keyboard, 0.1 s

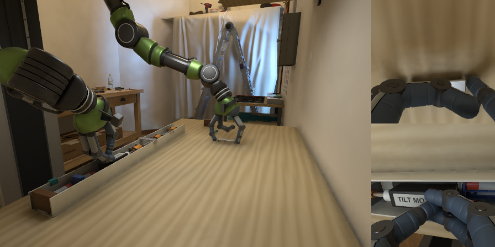R -194 197 495, 11 95 28, -36 30 -88, 0, tips 0 -1 142, 12 0 144, -12 0 144. L 149 228 759, 0 100 0, 85 0 -53, 38, tips 0 47 145, 12 22 97, -12 -39 147. Base. Camera 246, 0 22 97, 100 0 0

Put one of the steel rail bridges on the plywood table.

L> r10 z9 middle 0 -4 -1
